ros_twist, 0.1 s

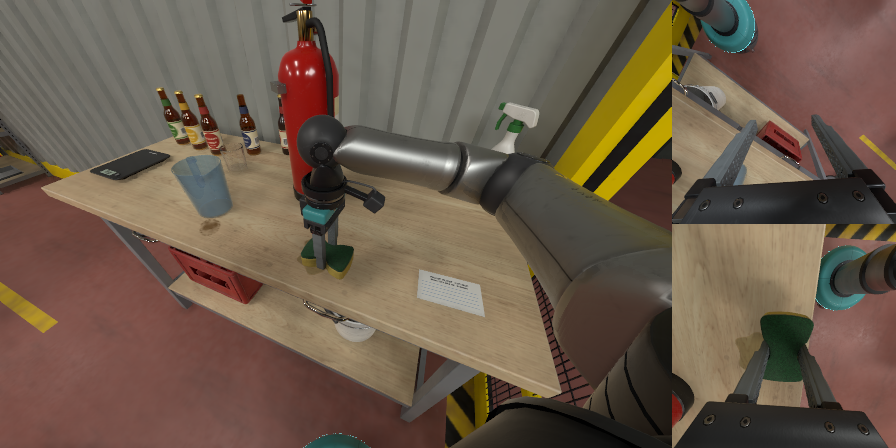R 371 -127 76, 0 0 -100, -68 73 0, 39. L 419 350 240, 0 0 -100, 0 100 0, 80. Camera 88 -32 424, 69 -28 -67, -38 -93 0

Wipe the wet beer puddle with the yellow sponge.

right_twist: {linear: {x: 0.022, y: 0.068, z: -0.088}, angular: {x: 0.00, y: -0.01, z: 0.09}}
right_gripper: {position: 0.038}
left_twist: {linear: {x: 0.000, y: 0.000, z: 0.000}, angular: {x: 0.00, y: 0.00, z: 0.00}}
left_gripper: {position: 0.080}
